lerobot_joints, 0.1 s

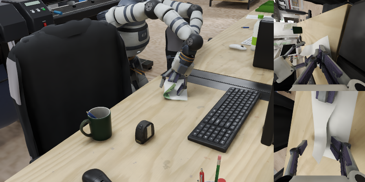R joints 121 -3 -27 52 12 -80 47, 454 -337 31, -36 -18 -92, 81 42 -40, 74. L joints 100 2 62 81 19 -6 -17, 403 -225 18, 9 -89 -44, -6 44 -90, 0. Torso joints 429. Camera 982 -1301 594, -53 71 -46, 81 58 -4
{"right_j1.pos": 121.5, "right_j2.pos": -3.1, "right_j3.pos": -26.9, "right_j4.pos": 51.9, "right_j5.pos": 11.8, "right_j6.pos": -80.4, "right_j7.pos": 47.1, "right_grip.pos": 62, "left_j1.pos": 100.3, "left_j2.pos": 2.4, "left_j3.pos": 62.0, "left_j4.pos": 80.9, "left_j5.pos": 18.8, "left_j6.pos": -5.8, "left_j7.pos": -17.3, "left_grip.pos": 0, "t1.pos": 428.6}

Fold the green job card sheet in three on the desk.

{"right_j1.pos": 121.4, "right_j2.pos": -4.1, "right_j3.pos": -26.3, "right_j4.pos": 49.0, "right_j5.pos": 12.5, "right_j6.pos": -82.4, "right_j7.pos": 48.9, "right_grip.pos": 46, "left_j1.pos": 100.6, "left_j2.pos": 2.0, "left_j3.pos": 61.5, "left_j4.pos": 80.7, "left_j5.pos": 18.8, "left_j6.pos": -5.6, "left_j7.pos": -17.1, "left_grip.pos": 0, "t1.pos": 427.8}
